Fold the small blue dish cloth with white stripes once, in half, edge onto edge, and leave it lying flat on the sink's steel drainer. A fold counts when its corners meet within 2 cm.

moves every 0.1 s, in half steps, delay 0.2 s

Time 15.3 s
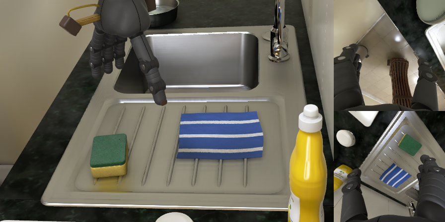C531 R477599440500600500440500580126t500425645i523574647m500574647r477574647e427495387 L422599642500600500560500420126t500576645i523426647m500426647r477426647e354548591

hold
Ri500503499r500503499
Ri500511495r500511495
Ri500517491r500517491
Ri500519489r500519489
Ri500514491r500514491
Ri500512491r500512491
Ri500509493r500509493
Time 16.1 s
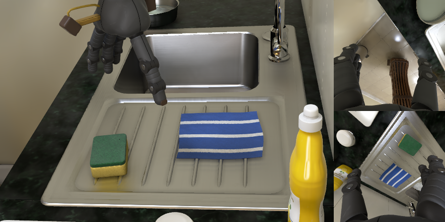C531 R477599440500600500440500580126t500425645i523591638m500574647r477591638e427495387 L422599642500600500560500420126t500576645i523426647m500426647r477426647e354548591

hold
Rt500501500i500504497m500499500r500504497
R505500496501506498500t500509500m500491500e489522492
R516502492501516496500t500512500m500488500e482536487
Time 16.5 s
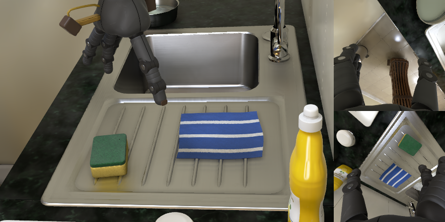C531 R477599439500600500440500580126t500424645i523602630m500574647r477602630e427495387 L422599642500600500560500420126t500576645i523426647m500426647r477426647e354548591

R520506490502524494500t500511500m500489500e478552486 L498498499
R519508492501526496500t500509499m500490499e472568487
R514510498502528497500t500508499m500489499e473578492
R511512506503530500500t500507500m500489500e474582501
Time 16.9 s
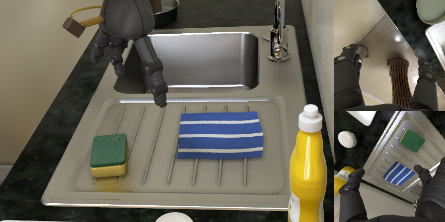C531 R480600438503600501451500587108t500436645i523603629m500561647r477603629e422506384 L422599642500600500560500420126t500576645i523426647m500426647r477426647e354548591

R509516512503530500500t500506500m500488500
R506520515502532501500t500507500m500487495
R506522519500532503500t500508500m500488492
R505524524502534504500t500509500m500487485
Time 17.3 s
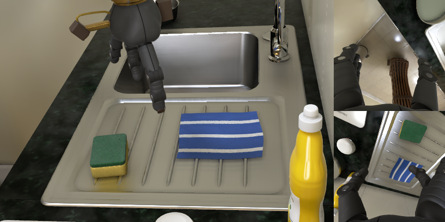C531 R483603439503600502472499596087t500443645i523603629m500548647r477603629e417524385 L422599642500600500560500420126t500576645i523426647m500426647r477426647e354548591

R506526525503534502500t500509499m500489488
R508528523502534501500t500509496m500490492
R508530523502534501500t500509492m500497497
R509532524502536501500t500509489m500496499
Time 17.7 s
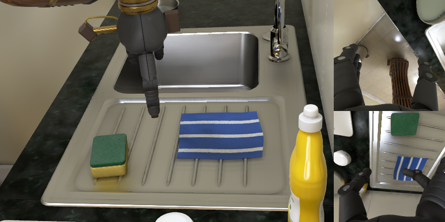C531 R484609444501600504497496600061t500452645i523603629m500531632r477603629e415540393 L422599642500600500560500420126t500576645i523426647m500426647r477426647e354548591

R510534523502536501500t500513487m500497500
R512534521501534498500t500511490
R512534517501534498500t500509494m500498500
R512534517501534498500t500502501m500496498
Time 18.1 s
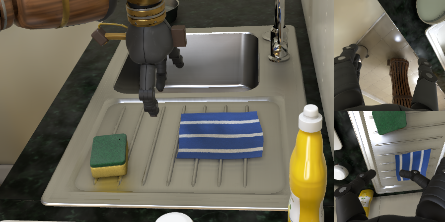C531 R486616449501600505524495597043t500466633i523603629m500527631r477603629e413551402 L422599642500600500560500420126t500576645i523426647m500426647r477426647e354548591

R512532517501534498500t500503502i500497502m500485494r500497502
R512532514501532498500t500501500i500499500m500500501r500499500
R510530513501532498500t500503499i500501499m500503502r500501499
R509528512501530498500
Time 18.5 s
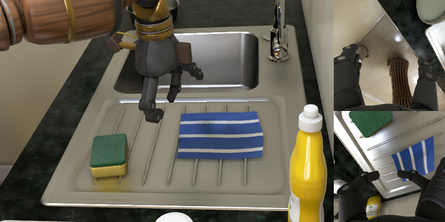C531 R489624453503600505548494587030t500471631i523601630m500518628r477601630e413557410 L422599642500600500560500420126t500576645i523426647m500426647r477426647e354548591

R509524512501528498500m500504501
R508522509501528498500
R507520508501526498500
R507516508501524498500
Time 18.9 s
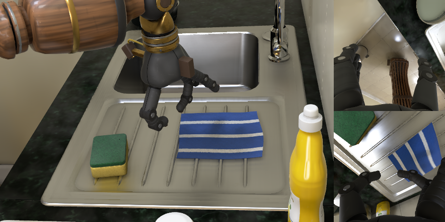C531 R491630456504600505567493574034t500473629i523603628m500524631r477603628e413561415 L422599642500600500560500420126t500576645i523426647m500426647r477426647e354548591

R504510505501518498500
hold
R498500499
hold
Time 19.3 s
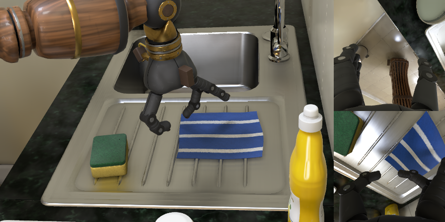C531 R493633457506600505577492563034t500473629i523603629m500525631r477603629e412562418 L422599642500600500560500420126t500576645i523426647m500426647r477426647e354548591

hold
hold
R500512500
R499528502
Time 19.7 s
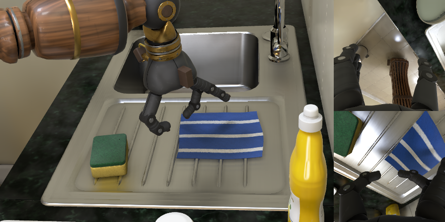C531 R493633457506600505577492563034t500473629i523603629m500525631r477603629e412562417 L422599642500600500560500420126t500576645i523426647m500426647r477426647e354548591

R499540502
R500546503
R500546503
R499542502
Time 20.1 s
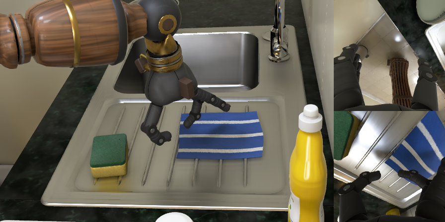C531 R493641457506600505577492563034t500473629i523603629m500525631r477603629e412565422 L422599642500600500560500420126t500576645i523426647m500426647r477426647e354548591

R498534499498500499500
R500526500
R500516500
R500508500
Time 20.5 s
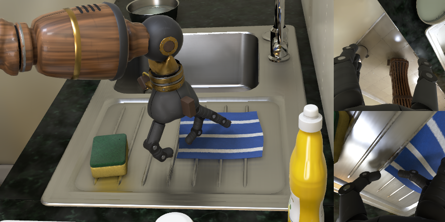C531 R493649457506600505577492563034t500473629i523603629m500525631r477603629e412567426 L422599642500600500560500420126t500576645i523426647m500426647r477426647e354548591

R498504499
hold
hold
hold
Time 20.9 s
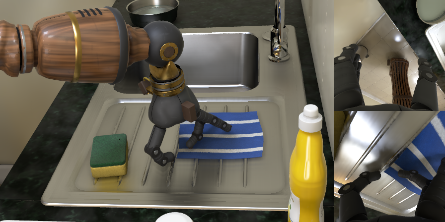C531 R493650457506600505577492563034t500473629i523603629m500525631r477603629e412567427 L422599642500600500560500420126t500576645i523426647m500426647r477426647e354548591

hold
R500502500
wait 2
R500500500
hold
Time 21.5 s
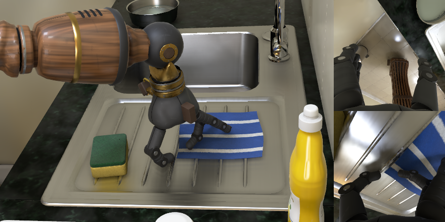C531 R493651457506600505577492563034t500473629i523603629m500525631r477603629e412567427 L422599642500600500560500420126t500576645i523426647m500426647r477426647e354548591

R499502502
hold
R500500500
hold
R500502500
hold
R500502500t500505500m500495500
hold
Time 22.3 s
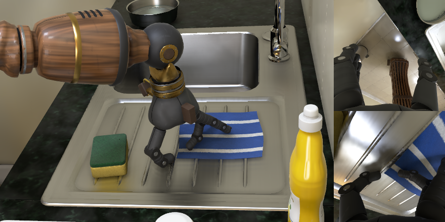C531 R493651458506600505577492563033t500474629i523603629m500525631r477603629e412567428 L422599642500600500560500420126t500576645i523426647m500426647r477426647e354548591

Rt500505500m500495500
Rt500503500m500495500
Rt500502500m500495500
Rt500497501m500495500
Rm500495500
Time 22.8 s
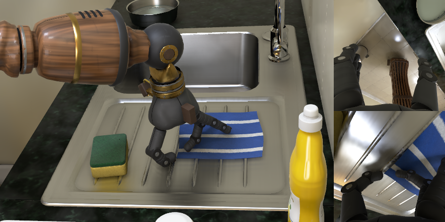C531 R493651458506600505577492563022t500479629i523603629m500519631r477603629e412567428 L422599642500600500560500420126t500576645i523426647m500426647r477426647e354548591

Rt500497500m500495500
Rm500495500
Rm500495500
Rm500495500
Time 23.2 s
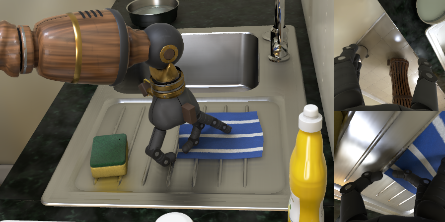C531 R493651458506600505577492563017t500477628i523603629m500512631r477603629e412567428 L422599642500600500560500420126t500576645i523426647m500426647r477426647e354548591

Rm500495500
Rm500495500
Rm500495500
R500502500m500495500
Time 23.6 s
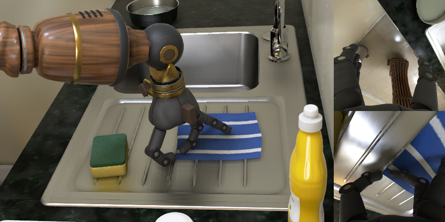C531 R493651458506600505577492563012t500477628i523603629m500507631r477603629e412567428 L422599642500600500560500420126t500576645i523426647m500426647r477426647e354548591

Rm500495500
R500504500t500505500i500498501m500497498r500498501
Rt500508499i500494505m500495496r500494505
Rt500510498i500494505m500494495r500494505
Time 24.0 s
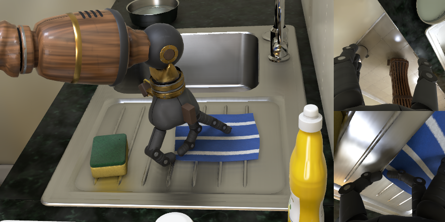C531 R493651458506600505577492563006t500477628i523603629m500501630r477603629e412567428 L422599642500600500560500420126t500576645i523426647m500426647r477426647e354548591

Ri500494505r500494505
Rt500505499i500494505m500496498r500494505
Rt500504500i500494505m500496499r500494505
Ri500493504m500495499r500493504
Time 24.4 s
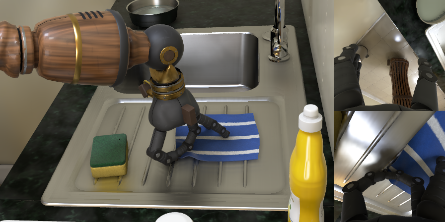C531 R493652458506600505577492563000t500485627i523596635m500498627r477596635e412567428 L422599642500600500560500420126t500576645i523426647m500426647r477426647e354548591

Rt500504499i500493504r500493504
Rt500505499i500493504m500494498r500493504
Ri500493504m500494497r500493504
R500498500i500493504r500493504
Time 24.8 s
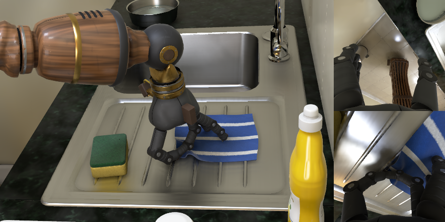C531 R493652458507600505577491563000t500485628i523590638m500498629r477590638e412567428 L422599642500600500560500420126t500576645i523426647m500426647r477426647e354548591

R498494499t500505498i500493504m500494496r500493504
R501488498500500503500i500493504r500493504
R504478501i500494503r500494503
R510470507i500494503r500494503
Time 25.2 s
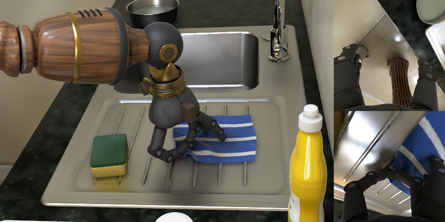C531 R493650458507600505577492563000t500486628i523584642m500498629r477584642e412567427 L422599642500600500560500420126t500576645i523426647m500426647r477426647e354548591

R512466511
R512470511
R506484505i500498501
Rm500498496
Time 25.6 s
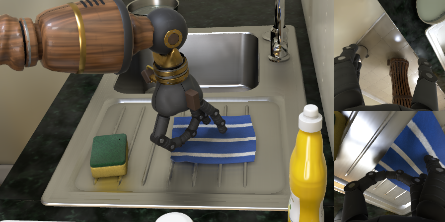C531 R495644460506600505577492563000t500486628i523579644m500498629r477578645e414566427 L422599642500600500560500420126t500576645i523426647m500426647r477426647e354548591

hold
Ri500501500m500498497
R495498496t500499500i500507496m500505500r500507497
R492500494t500491502i500514492m500517502r500517491
R487502490t500486502i500518488m500524502r500515491
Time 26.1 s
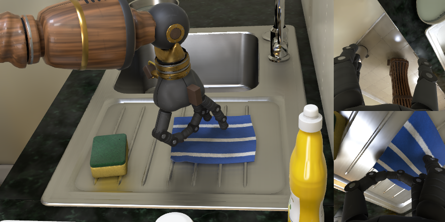C531 R496643460506600505577492563000t500487628i523579645m500501629r477578645e414565427 L422599642500600500560500420126t500576645i523426647m500426647r477426647e354548591

R486502489t500487502i500518488r500513491
R485506486i500513491r500506495
R484508488t500496500r500507495
R486512489i500503498r500506495
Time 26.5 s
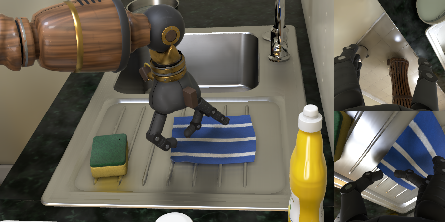C531 R493644458506600505577492563029t500475630i523598633m500522631r477593637e412566423 L422599642500600500560500420126t500576645i523426647m500426647r477426647e354548591

R490518490t500500499
R495520494r500506495
R495518496
R497514500
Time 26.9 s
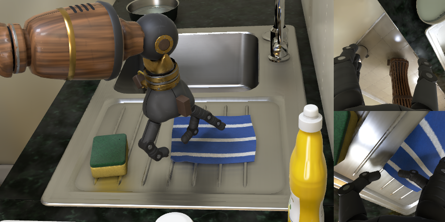C531 R490647455506600505577492563034t500473629i523602630m500525631r477598633e410566422 L422599642500600500560500420126t500576645i523426647m500426647r477426647e354548591

R497512500
R500508500
hold
R500500500
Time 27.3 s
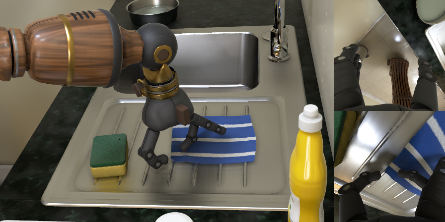C531 R490650455506600505577492563034t500473629i523602630m500525631r477603629e410567423 L422599642500600500560500420126t500576645i523426647m500426647r477426647e354548591

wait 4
R500500500
R500502500
R500502500
hold
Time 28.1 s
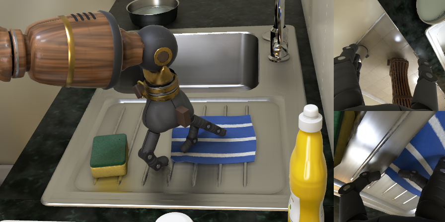C531 R490651455506600505577492563034t500473629i523602630m500525631r477603629e410567424 L422599642500600500560500420126t500576645i523426647m500426647r477426647e354548591

R500500500
hold
R500502500
hold
Rm500499500
Rt500504501m500495500
hold
Rm500495500
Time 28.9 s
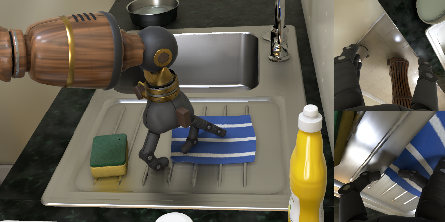C531 R490651455506600505577492563033t500474628i523602630m500525631r477603629e410567424 L422599642500600500560500420126t500576645i523426647m500426647r477426647e354548591

Rt500503500m500495500
Rt500503500m500495500
Rm500495500
Rt500503500m500495500
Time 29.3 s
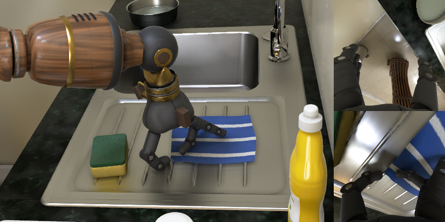C531 R490651455506600505577492563023t500478629i523602630m500519631r477603629e410567424 L422599642500600500560500420126t500576645i523426647m500426647r477426647e354548591

Rt500503500m500495500
Rt500504500m500495500
Rm500495500
R500502500t500504501m500495500
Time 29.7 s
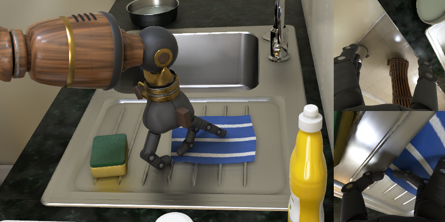C531 R490651455506600505577492563015t500481629i523602630m500513631r477603629e410567424 L422599642500600500560500420126t500576645i523426647m500426647r477426647e354548591

Rt500504501m500495500
R500502500t500504501m500495500
Rt500504500m500495500
Rt500504500m500495500
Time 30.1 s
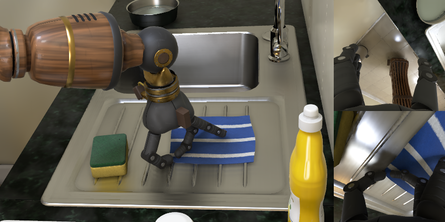C531 R490651455506600505577492563005t500485629i523602630m500507631r477603629e410567424 L422599642500600500560500420126t500576645i523426647m500426647r477426647e354548591

Rt500504500m500495500
Rt500505500
Rt500500499m500499499
Rt500503498m500495497r500499501
Rt500505497i500498502m500492495r500496503
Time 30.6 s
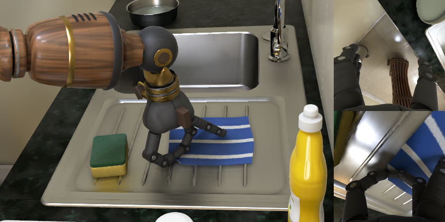C531 R490651455506600505577492563000t500488630i523602630m500504632r477603629e410567424 L422599642500600500560500420126t500576645i523426647m500426647r477426647e354548591

Rt500506497i500494505m500490494r500493506
Ri500492507r500493505
Ri500492506r500494505
Ri500493505r500494505
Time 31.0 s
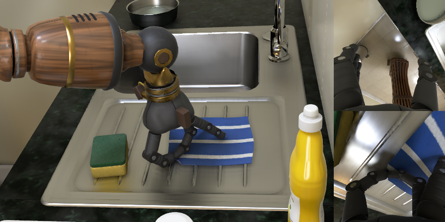C531 R490651455506600505577492563000t500488629i523597634m500503631r477597634e410567424 L422599642500600500560500420126t500576645i523426647m500426647r477426647e354548591

Rr500493504
Ri500498501r500494504
R500500500500500500500r500495503
R500498500i500499501r500493504
